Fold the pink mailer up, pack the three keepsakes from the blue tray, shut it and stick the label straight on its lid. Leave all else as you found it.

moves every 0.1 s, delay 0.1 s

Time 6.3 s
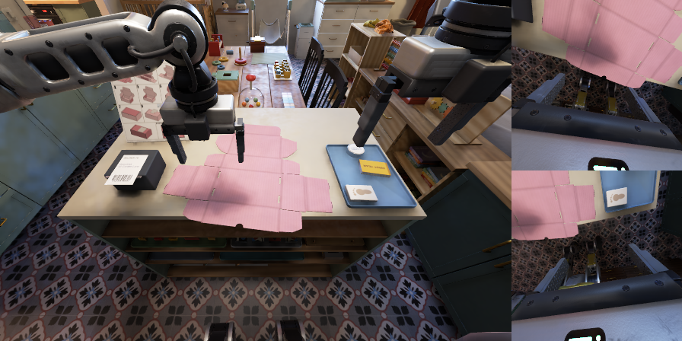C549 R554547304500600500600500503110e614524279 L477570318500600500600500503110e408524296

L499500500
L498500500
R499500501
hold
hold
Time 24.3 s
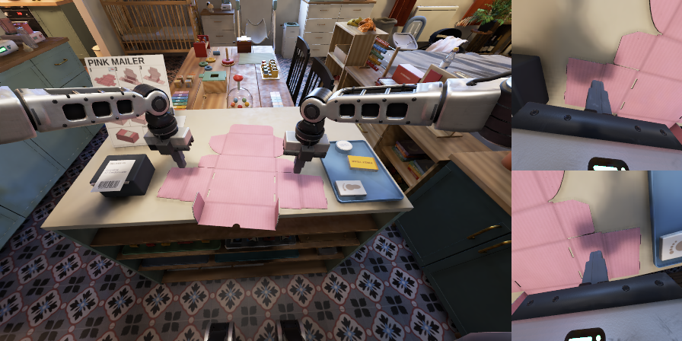C549 R532609345496600500600504493000e587532301 L441610351503600498600496493000e404533293

R504519529501500497500 L499520531501500503500
R502512518 L500512519
hold
hold
hold
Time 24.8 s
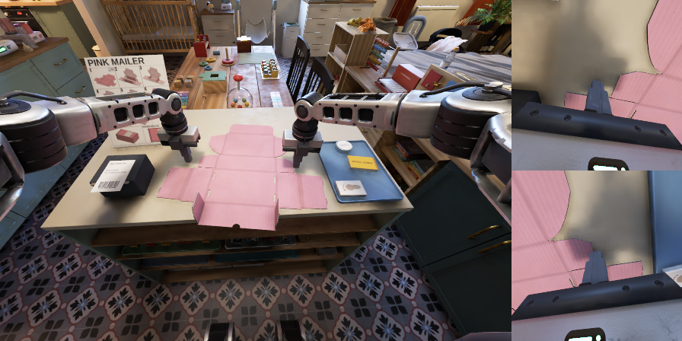C549 R534617356500600500600500493000e577538304 L441618363500600499600500493000e418540299

R505500501 L506501502
R509502501500501500500 L512503503500501500500
R505507501 L514507502
R497511500 L511510500
R492508500 L508508499
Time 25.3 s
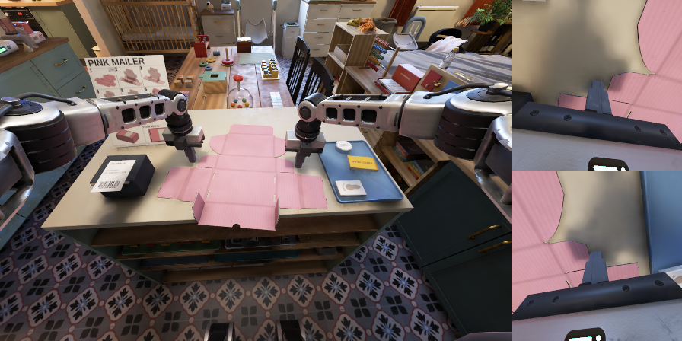C549 R536618357500600500600500492000e578539304 L445619364500600499600500492000e421541300

R493502501 L508504498
R494496501 L509498498
R495489501 L509491498
R493482501 L508483499
R490480500 L511480499
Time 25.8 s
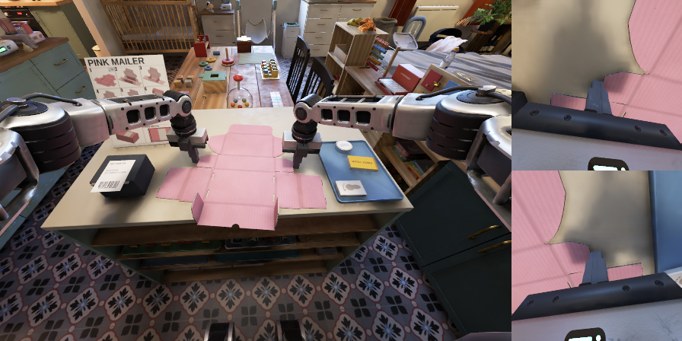C549 R534618357501600500600499492000e577539304 L447618364499600499600501493000e421541300

R488482500e497489502 L513482499
R489487500e496490502 L511487499e501491502
R499495500500499503500 L501496500500500497500e497495500
R511504499500500505500 L490505501500500495500
R518515499501500507500 L483515501500500493500
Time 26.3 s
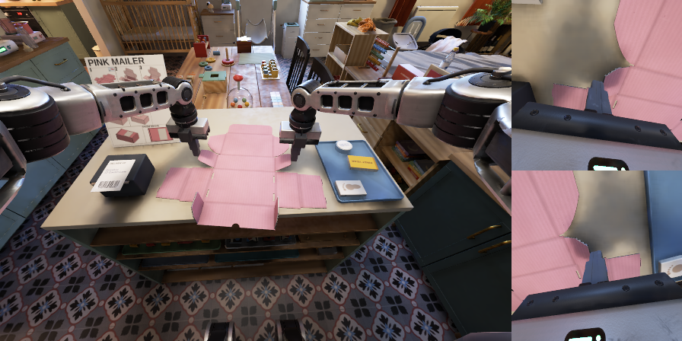C549 R532610357500600500600500492000e577534305 L449611364500600499600500492000e421536301

R515521499501500509500 L485520500499500491500
R505520499501500511500 L495519499499500489500
R495512501501500512500 L505512499499500488500
R488501500501500514500 L511501499499500487500
R486491501501500515500 L515492500499500486500
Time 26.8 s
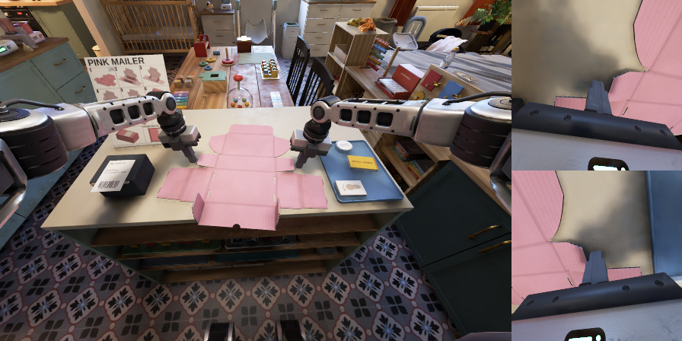C549 R536619357483598501598517492000e585541301 L445619364517598498598483492000e417543298

R486484501501500511500 L515485500500500488500
R483480501501500507500 L518481498500500493500
R477480501500500500500 L524481498500500500500
R473483501499500494500 L529484498500501506500e510484507
R472489502499500489500 L529489498500500511500
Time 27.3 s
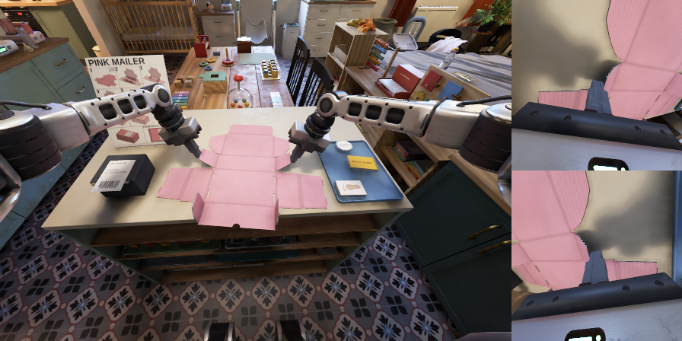C549 R528611358468595503594532492000e588540300 L453611364531595497595469493000e415542298

R472493503499500488500 L526493498501500512500
R482497502500500491500e474491509 L517497499501500508500
Re489493504
hold
hold
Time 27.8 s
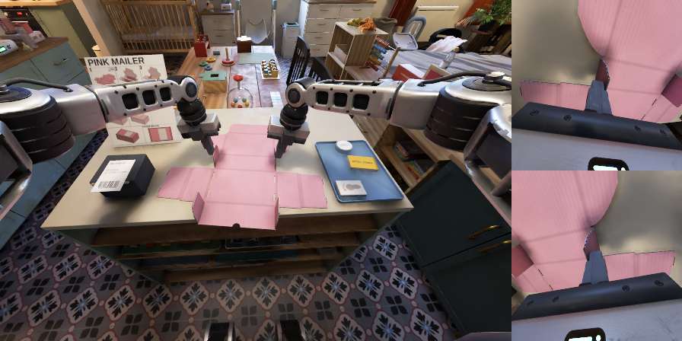C549 R518607358483599502598517492000e574536305 L463608363517599498598483492000e422537301

hold
R499500500
R498500500 L502500499
R488504501499500499500 L511504499500500501500
R478508501 L521509498500500502500
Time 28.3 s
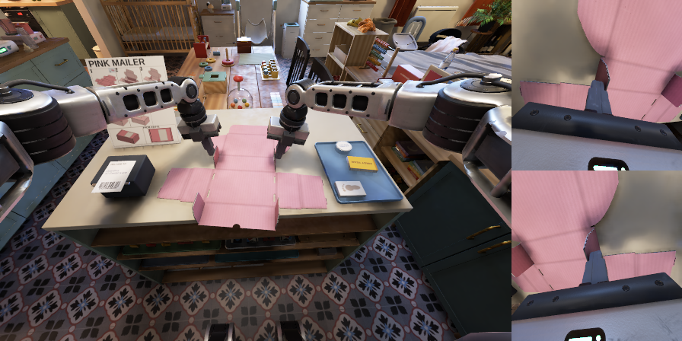C549 R518608358483599502598517492000e574536305 L463609363517598498598483492000e422537301

R476512501 L523513498500500501500
R482514502501500502500 L519514499500500498500
R487515501501500505500 L514514500499500495500
R491516500501500507500 L511515500499500493500
R494514500500500506500 L506514500500500494500
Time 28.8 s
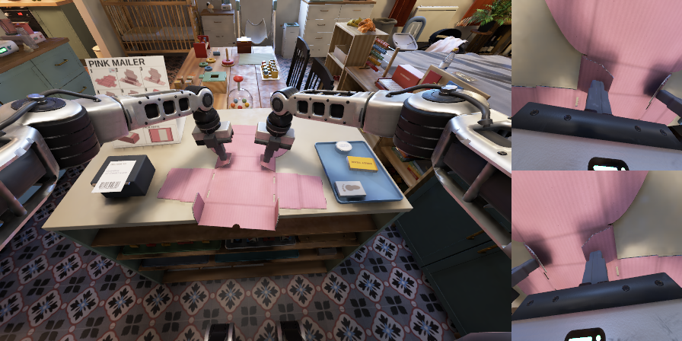C549 R508614359481598502598519492000e565541307 L473614362519598498598481492000e429542302

R497511500 L502511500
R499506500 L500507500
R501501500500500499500 L497502500500500502500
R512484498500500493500 L486486501500500507500
R524467497499500487500 L475467501501500512500e487471502
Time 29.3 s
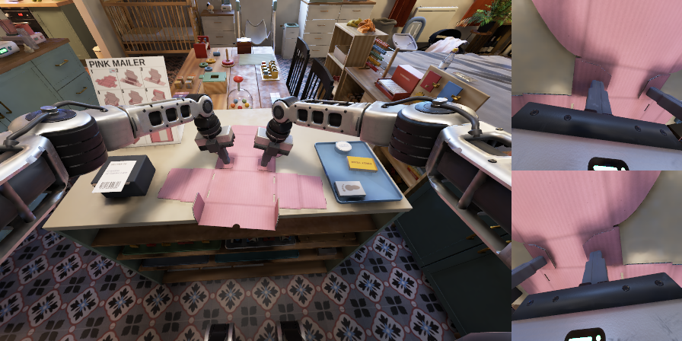C549 R507618359476597502597524492000e565544306 L475618362524597498597476492000e429545302

R521467498500500489500 L477459494506499510500
R510482498501500493519e504482500 L484465485510499505514
R505491499502500495500 L489477476512499502512
R503491499502500496500 L492486467513499502500
R504491498502500496516 L495493460513500502514e463483479
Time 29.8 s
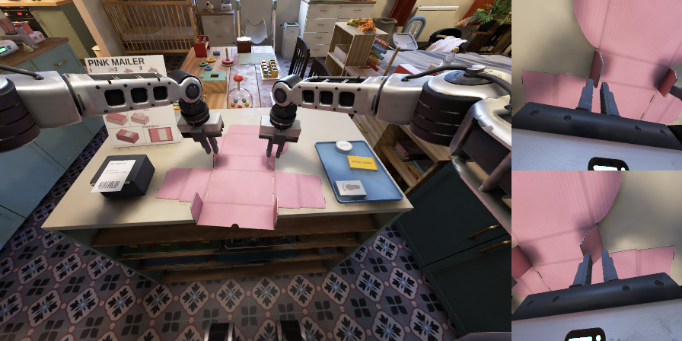C549 R514606358492600503599509492019e569533307 L465601357510599511599490492012e413529298

R505491499503500496500 L496497456514500501500e468487479
R505492500503500496500 L496501455514499501519e471493479
R505494501502500496500 L496505454514499501500e476502481
R504497502502501496500 L496509454514500502500e480508484
R502498502 L496513455514500502500e486515488
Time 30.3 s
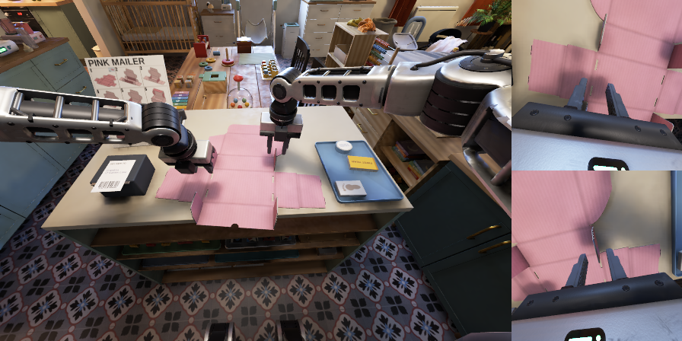C549 R517601358499600508600502492035e570529307 L462600334507593537600496491035e396524287

L498514457513501498500e485519487
Re501502500 L500516457510504493500e479524478
L500512464507506492500e479521475
L500506481503504495500e487510484
Le497501496
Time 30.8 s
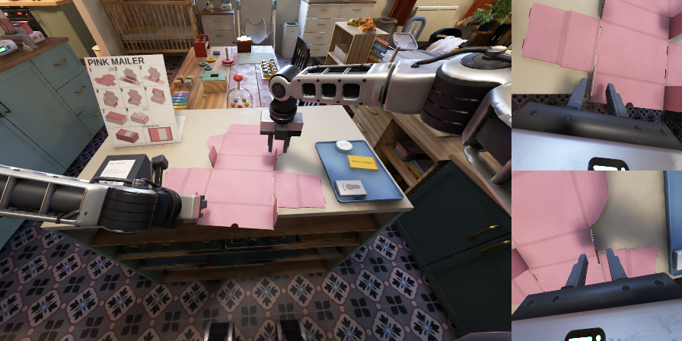C549 R517601358501600509600500492035e569529307 L461607312515582555599492486035e386534277

hold
L500501500500500500500
hold
L500500500
R499506501500499500492 L500502503501499501491
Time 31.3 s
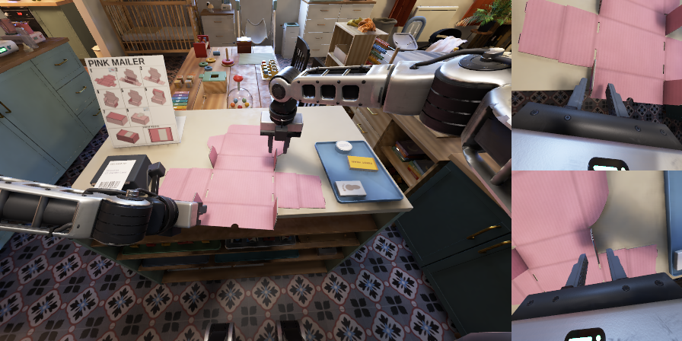C549 R517601358501600509600500492035e569529307 L461608310517582555598490485035e385535276

R497518503 L499508508503497504500
R496527504500499500490 L497513511504495506487
R497526503 L496513511504494506500
R498519502 L497509508503495505500
Re495501501 L499504504502497503500
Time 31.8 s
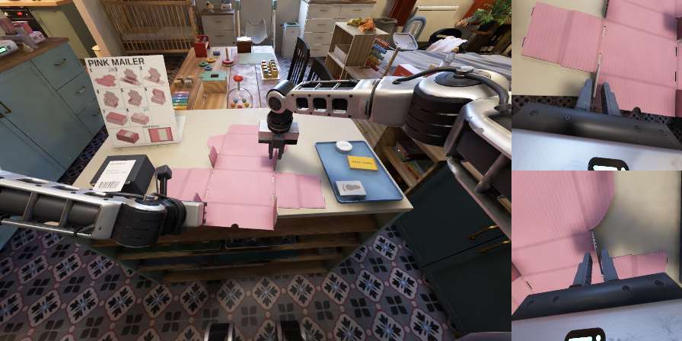C549 R516610359501600509600500493018e566535307 L460612314508580560600498491018e390539281

hold
hold
hold
R500500500500500500482 L500500500500500500482
hold
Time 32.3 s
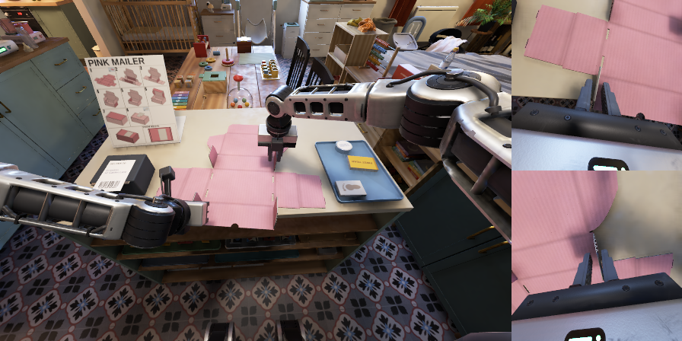C549 R516612360501600509600500493018e565535307 L460613315504579561600500493018e392540282

hold
hold
L500500500499500500500
L499499501493500501500
L499498503485500501500
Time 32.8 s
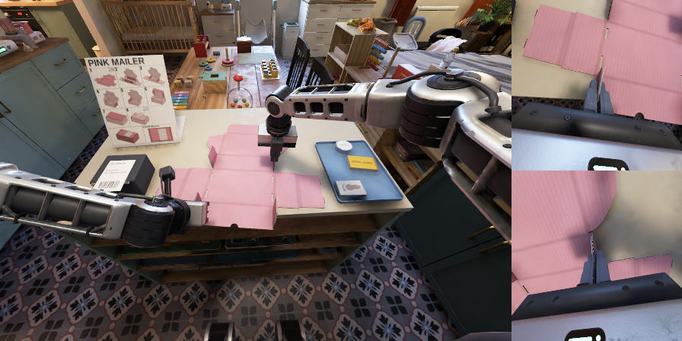C549 R516612360501600509600500493002e565535307 L460613315504580560600500493002e391540282

L499498504482499501500e505479507
L500498505481499502500e508478510
L500498505481499502500
L500499505480499501500
L500499505480499501500
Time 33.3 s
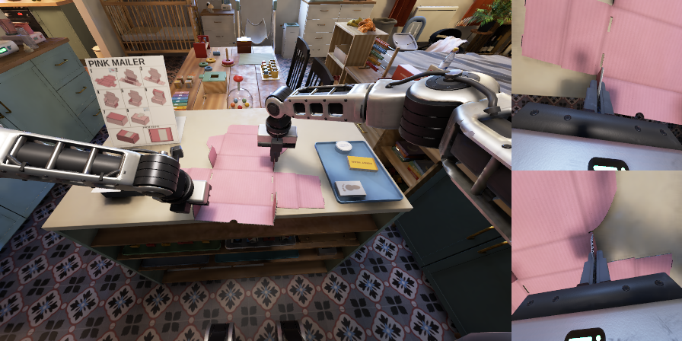C549 R515613360501600509600500493002e565535307 L460612318502595531600500493002e394531286

L500499506481499502500
L500499506481499502500
L500500507481499502500
R500498498505499500500 L500500506481499502500
R500496496512499499500 L501501506481499502500
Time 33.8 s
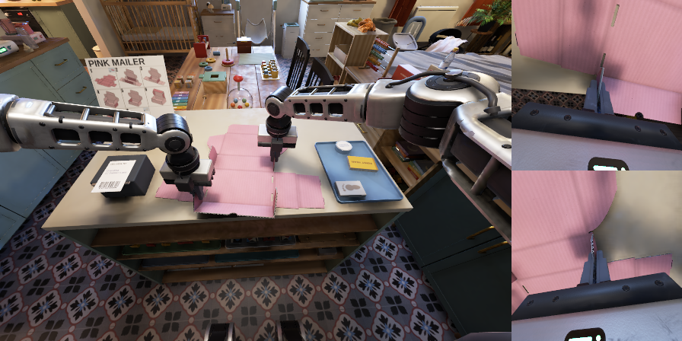C549 R516613360501599510600500492002e565535307 L460611321500600496600500493002e400528291

R500496495516500499500 L501502506481499502500
R500496495516500499500 L501503506481499502500e525508514
R500496495516499499500 L500503506482500502500
R499496495516499499500 L500504506482500502500
R499497495516499499500 L500505506482499502500
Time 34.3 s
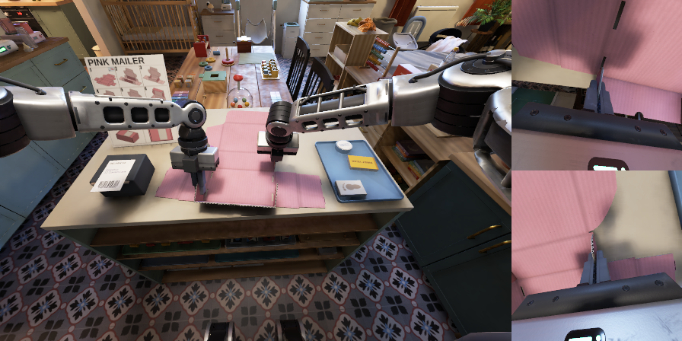C549 R516610357503592539600500492003e572529306 L460610324497592461600500493002e412532298

R499497495516499499500 L499505506483499502500
R499498494516499499500e501500500 L500505504490500501500
R499498494516499499500e499502501 L500504501497500501524
R498499496511499500500e500503500
Re500502500 L499503500
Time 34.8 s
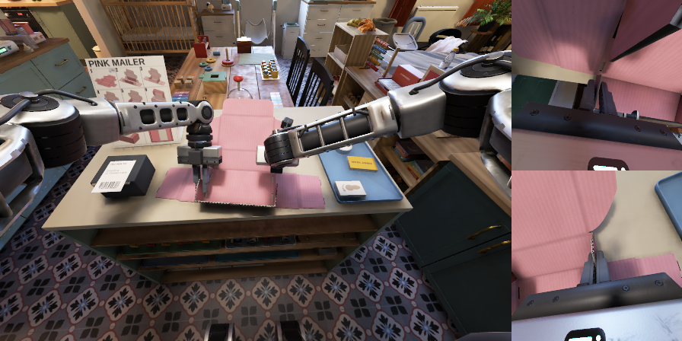C549 R515609354504578563600500493003e573529306 L461612326497582443600499493024e425540302

hold
L499499502501500500500
L500494510506500499500
L501488521511501498504
L501487527514501497500
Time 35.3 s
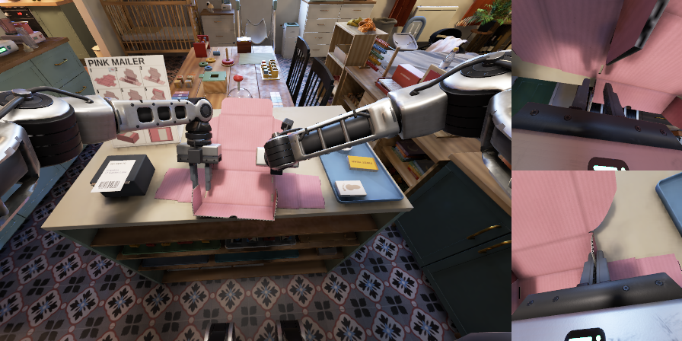C549 R515609354504577564600500493002e573529306 L460610329497586448600499493029e424539302

L501491528514501497505
L501494529514500497500
L502497530515500497503e498492500
L501498529515501497500e498491500
L500498527515501497500
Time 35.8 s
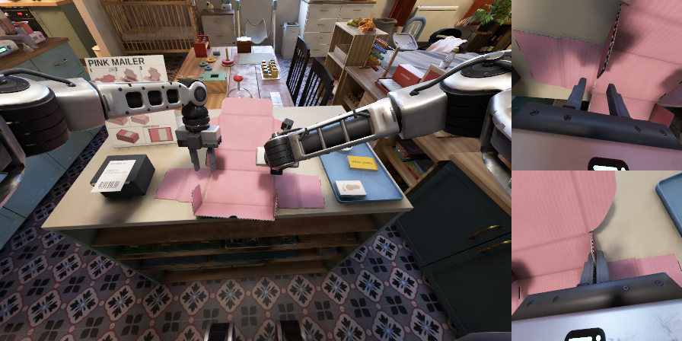C549 R515609354504577564600500493002e573529306 L461606344502596472600496491038e422534302

L500499525514500496500
L500499524514500496500
L501499521515501497500
L501499519514501497500
L501499512509501498500
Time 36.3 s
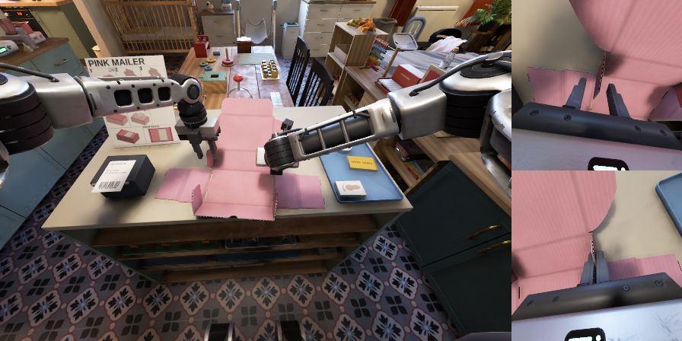C549 R515609354504577564600500493002e573529306 L461606357508600498599492488038e419532301

L500500504504500499500
hold
hold
L499500500500500500482
L498500500500500500462
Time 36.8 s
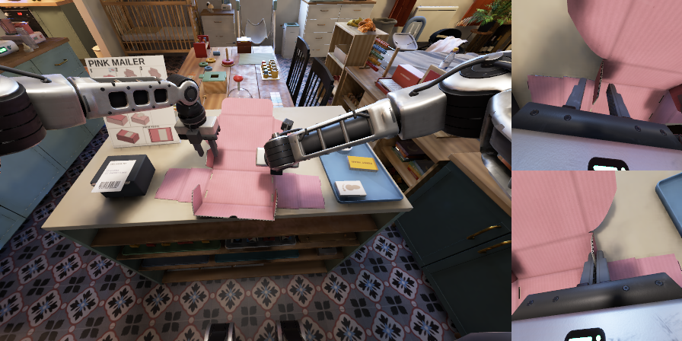C549 R515609354504577564600500493002e573529306 L462606359509599504599491487038e416532300

hold
hold
hold
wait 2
R501500500501500499528
hold
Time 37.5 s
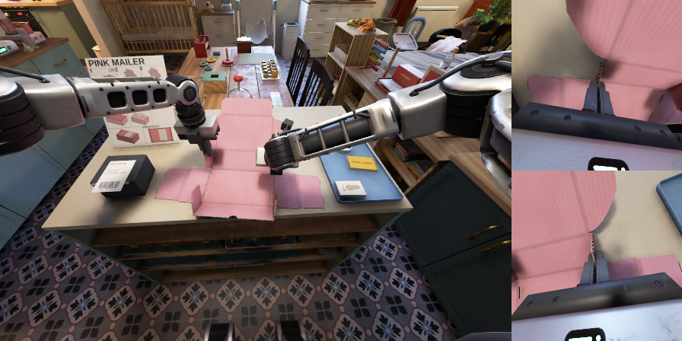C549 R515609354504577564600501493003e573529306 L461606359510599504599491487002e416532300

hold
hold
R499497499500500500510
R499481490
R499466481499499500500
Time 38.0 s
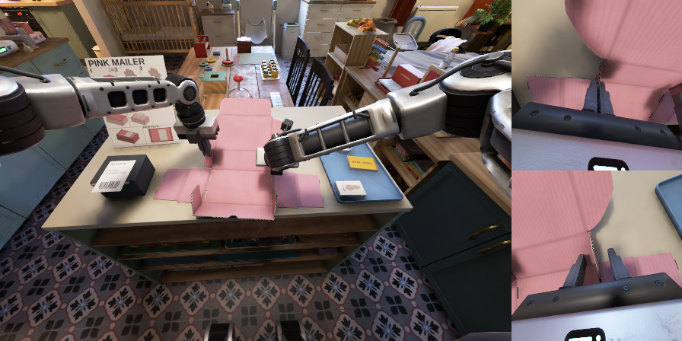C549 R515608354504577564600500493040e573529306 L461606359509600503599491488002e416532300

R494468476496490496500e507473496
R490481476492479493500e506473495
R487488476490474491500 L500501501
R488490476490474491500
R488489475490474491500
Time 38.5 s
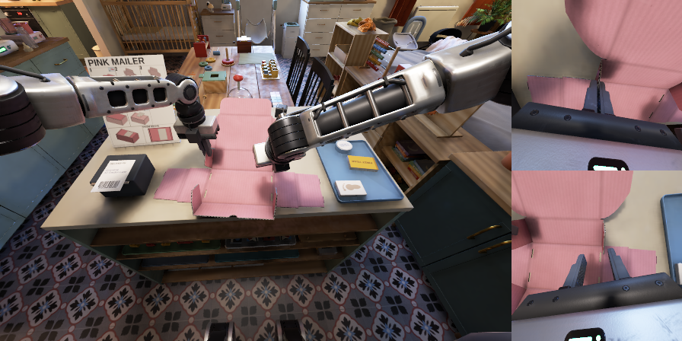C549 R511595341495583555597491523040e577517304 L461605359509600503599491487002e416531300

R489490475489473491503
R489492474489473491500
R489494474489473491509
R488497474490473491500
R488499474490474491509e488492501
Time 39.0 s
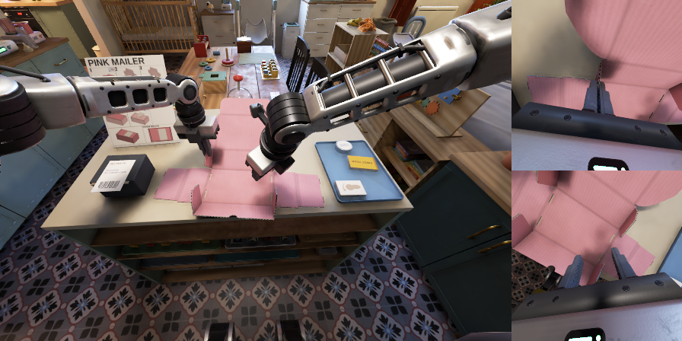C549 R505591327487594533572486568053e577509302 L461605359509600503599491488002e416531300

R489502473490474491500
R491506473489473491509
R492511475489473491500
R493515479490474491509
R495520484491477492500
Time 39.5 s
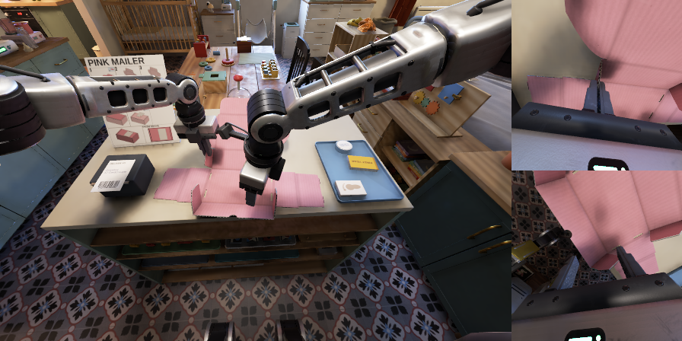C549 R499594314493599509529493596079e570509304 L461605359509600503599491488002e416531300

R497522489493482494500
R499515494496490496500
hold
hold
hold
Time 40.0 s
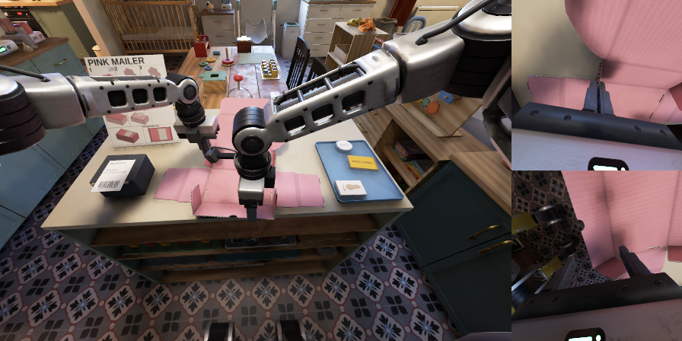C549 R498601309500600500507500600080e563515306 L461605359509600503599491488002e416531300

R499511500
R499524500e493511503
R499534499e490516504
R500535500
R501523504
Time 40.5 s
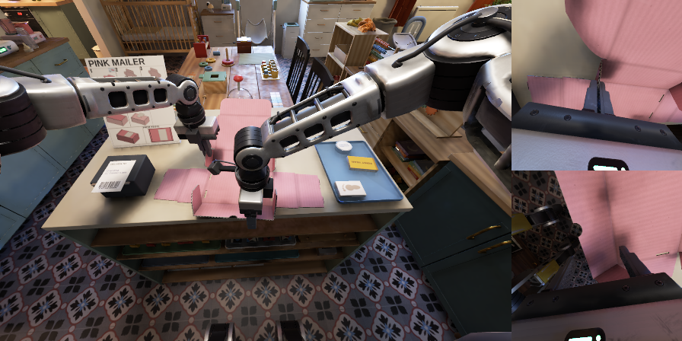C549 R498612309500600500507500600080e561520307 L461606359509600503599491488002e416532300

R501506509
R500493512
R500487511500499500496
R500485511
R501485511500500500485 L500500500502500500500
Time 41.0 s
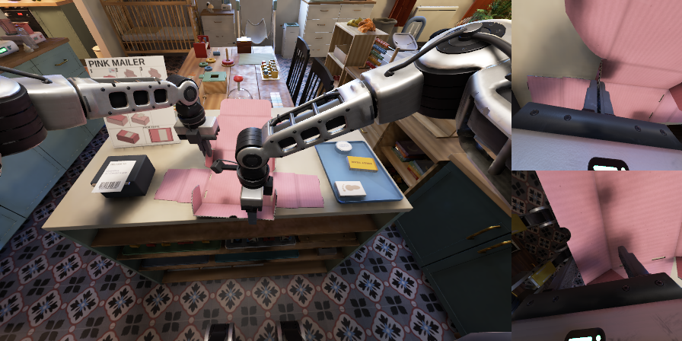C549 R498613314500600500507500600076e561523308 L461606359509600503599491488002e416532300

R501487510 L500500496508500500500
R501490510501501500479 L500500491515501499500
R500493509 L499500489519501499500e471488485
R500497510501500500479e501497499 L500501487518501499500
R500499508 L500502487518501499500
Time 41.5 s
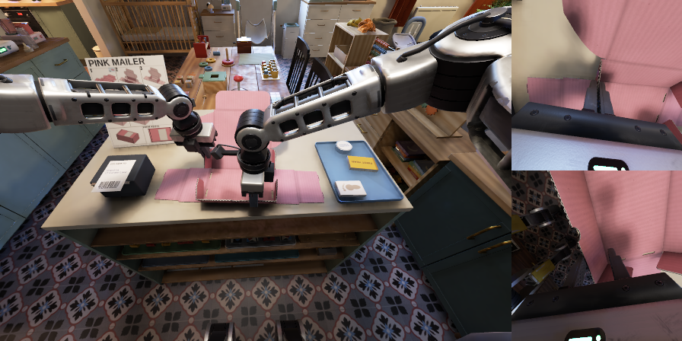C549 R499606318500600500507500600027e563520307 L461604356510596527599494487003e408527296

R499501507500500500488 L500503487518502499500
R498502502 L500504488518502499500
R499501498501500500492 L501505489518501499500
R499501496 L501506489518501499500
R501501495500501500500 L498507491518500499500
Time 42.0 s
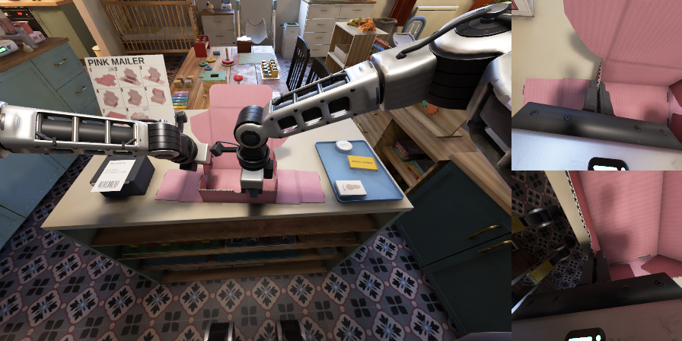C549 R498606320500600501506499600004e562519307 L461605351513581558599496484002e397529289

L497508492518500499500
L497508492517499500500
L497509493517499500500
L497510493516499499500
L497508496509499500500
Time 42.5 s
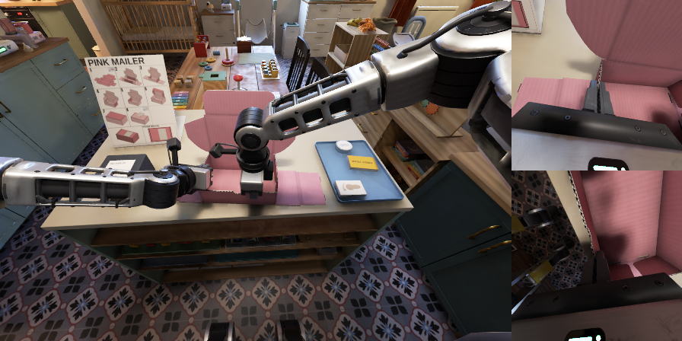C549 R498606319500600502506498600003e562519307 L461607346515555582598500482002e391543282

hold
R501501499 L497507498501499501500
hold
hold
R501501499498501500514
R501501499498501500513
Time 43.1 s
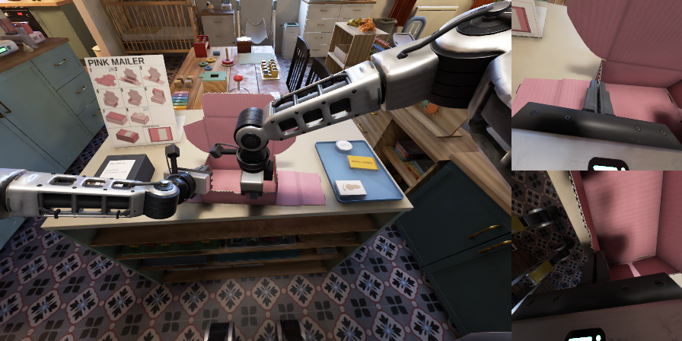C549 R498606319500600502506498600005e562519307 L461608346516551585598500482002e391547280

hold
hold
R500498500
R502484500
R506471501500501500500
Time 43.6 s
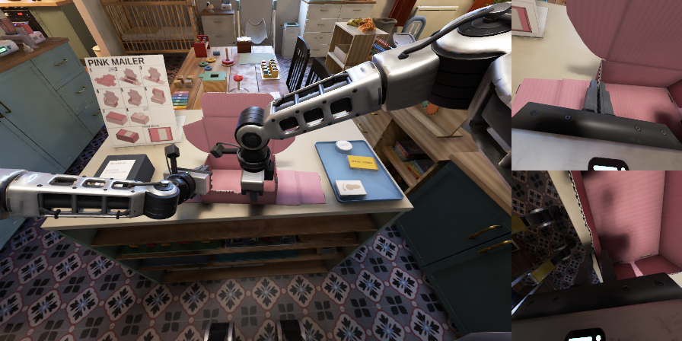C549 R499605319500600500507500600016e562519307 L461608346515551585598500482002e391547280

R519471505500506500500
R531480508500512500500e529484491
R540490511500519500500e534487489
R543496511500525500495
R545499512499528499500
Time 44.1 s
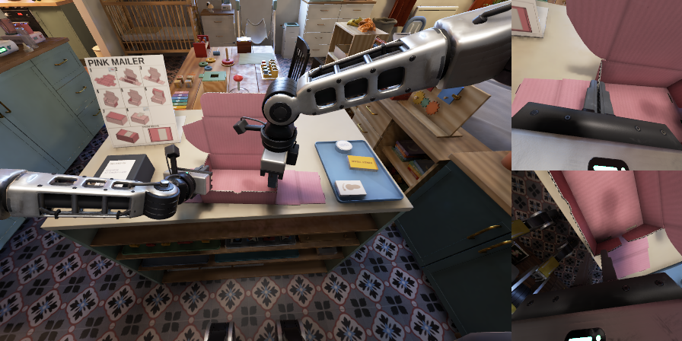C549 R513594322499600501528500596016e575512303 L461608346515551585598500483002e391547280

R544500513499528499495
R543504515500527500500
R541507518500527500495e524502488
R538509520500528499500e517503491
R536508520500528499500e514503492
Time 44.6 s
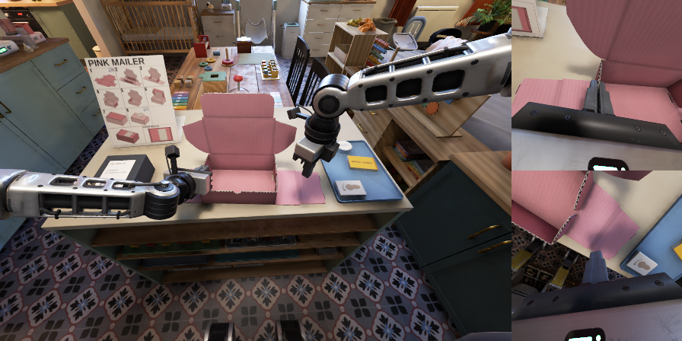C549 R536596330500600500572500570000e591512296 L461608346515551585598500483002e391547280

R535509519500527500500e516510492
R533509518500527500500e517515492
R529511516500527500500
R525513514500528500500
R518517511500528499500
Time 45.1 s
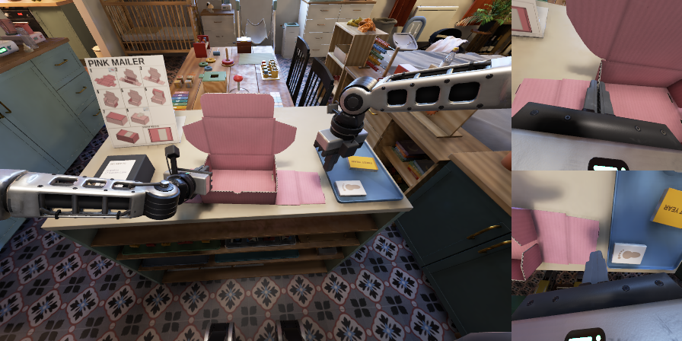C549 R553601339500600500597500526000e599517292 L461608346515551585598500483002e391547280

R513520509500525499500
R508519507500515500500
R505515504501506500500
R502509502
hold
